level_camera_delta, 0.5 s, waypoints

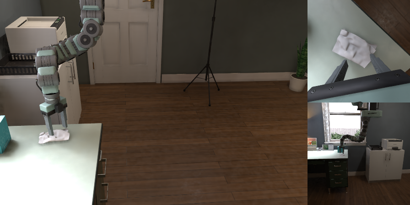R -430 761 1093, 3 100 -4, 53 2 85, 70. Base. Camera 1565, 1 49 87, 100 -2 0

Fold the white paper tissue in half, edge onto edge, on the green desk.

R516493525503421504451 B500500500
